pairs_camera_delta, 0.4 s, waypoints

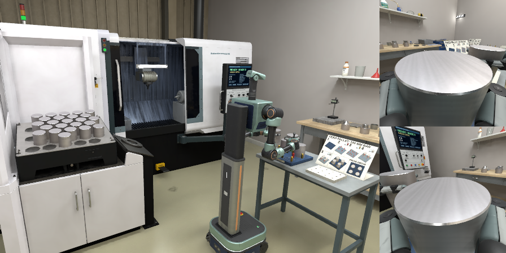R 967 105 2410, 26 -23 94, 97 6 -25, 78, tips 0 -51 144, 12 44 145, -12 44 146. L 886 69 2536, 98 6 -21, -22 26 -94, 77, tips 0 51 144, 12 -43 145, -12 -43 146. Base. Camera 926, 2 -97 -25

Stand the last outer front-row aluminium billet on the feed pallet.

R: position x=-10 y=+45 z=+18 rotation rx=-1.1 ry=-1.3 rz=+0.7 grip=-15 thumb thumb_x=+0 thumb_y=+37 thumb_z=-5 index index_x=+0 index_y=-26 index_z=-3 middle middle_x=+0 middle_y=-26 middle_z=-3 | L: position x=+3 y=+51 z=+0 rotation rx=-0.9 ry=+0.8 rz=+1.9 grip=-15 thumb thumb_x=+0 thumb_y=-38 thumb_z=-5 index index_x=+0 index_y=+27 index_z=-3 middle middle_x=+0 middle_y=+26 middle_z=-3 | base forward=+0 left=+0 turn_left=+0.0
